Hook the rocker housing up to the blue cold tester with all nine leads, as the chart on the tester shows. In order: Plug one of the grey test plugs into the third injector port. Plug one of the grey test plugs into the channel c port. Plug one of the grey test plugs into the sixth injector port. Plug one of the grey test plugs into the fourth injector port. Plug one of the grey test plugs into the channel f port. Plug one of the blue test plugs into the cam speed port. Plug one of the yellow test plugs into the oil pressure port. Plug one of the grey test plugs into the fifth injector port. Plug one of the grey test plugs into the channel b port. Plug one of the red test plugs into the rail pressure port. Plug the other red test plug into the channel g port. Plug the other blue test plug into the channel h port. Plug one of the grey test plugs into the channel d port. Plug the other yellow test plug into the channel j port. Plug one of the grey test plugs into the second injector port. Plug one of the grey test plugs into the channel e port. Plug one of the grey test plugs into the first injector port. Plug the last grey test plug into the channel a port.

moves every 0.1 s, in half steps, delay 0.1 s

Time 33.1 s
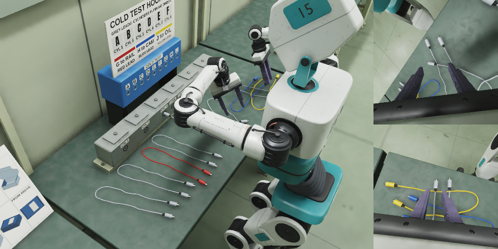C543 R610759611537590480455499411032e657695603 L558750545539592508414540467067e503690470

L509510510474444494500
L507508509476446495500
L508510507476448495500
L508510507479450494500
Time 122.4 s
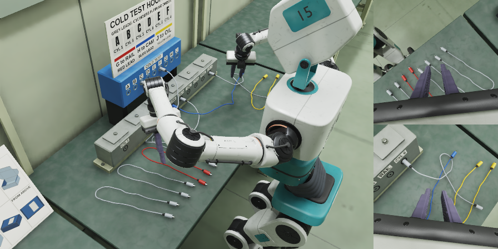C543 R567745605503591542600500494030e634678605 L487729450516593467410500456027e501661402

R568522560501532498500
R567522559502532501500
R567522557500532500504e550512494
R570522556501532498500e546508493
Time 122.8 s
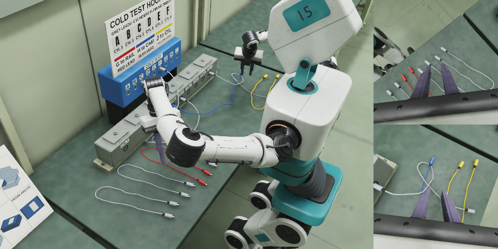C543 R583750618513591540595499470030e646683605 L487729450516593467410500456027e501661402

R568522556501532498500
R568524556500534500500
R566524555502534501500
R563522551502530501500
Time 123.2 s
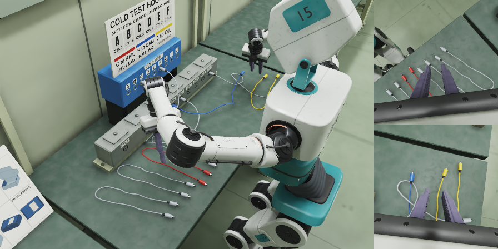C543 R598756631523591535585499447034e656686603 L487729450516593467410500456027e501661402

R551516540501522498500
R534512527501516498503
R516506513
hold
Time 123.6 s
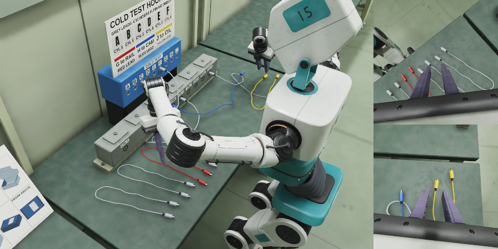C543 R608759638529591531575499434034e661688601 L487729450516593466410500456027e501661402

R500498500500500500500
R500500500500500500503
R500500500500500500495
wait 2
R503512503500500500485
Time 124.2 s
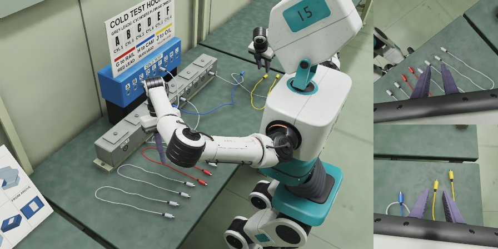C543 R608759638529591531575499434037e662688601 L487729450516593466410500456027e501661402

R507526509
R512538513500502500500
R515546517
R517548518
